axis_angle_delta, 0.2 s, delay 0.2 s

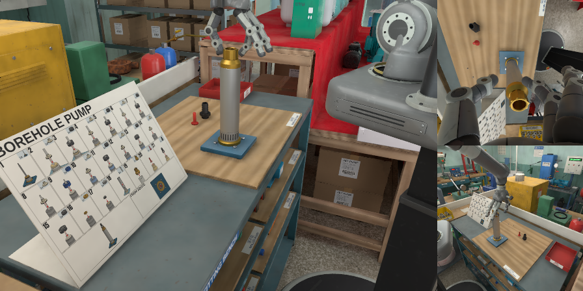R 517 107 313, -4 -1 -100, -94 -35 4, 49, tips 0 -37 176, 30 108 169, 0 35 178, -30 107 169. Base. Camera -238 860 546, 65 -60 -47, -68 -73 0

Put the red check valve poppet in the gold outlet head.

position: 5.9 -3.3 -7.4; rotation: -0.36 0.33 0.87 1.0; gripper: 3.4; thumb: 0.0 0.8 -0.1; index: 0.0 1.4 -1.1; middle: 0.0 -1.1 -0.2; ring: 0.0 1.4 -0.9
base: 0.0 0.0 0.0
